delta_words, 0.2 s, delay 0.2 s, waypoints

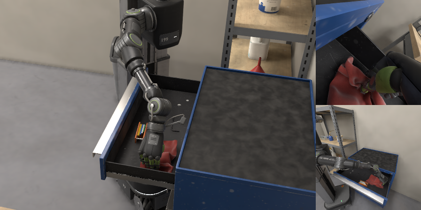R 17 1108 1168, 0 100 0, -23 0 -97, 0, tips 15 41 114, 23 56 111, 8 56 117, -11 51 111, -28 52 98. Camera 1976, 1 58 81, 100 -2 0

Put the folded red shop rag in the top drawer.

R right 1 down 6 away 2 tipaway 0t504525490i499490496m498490495r500501500l500501501
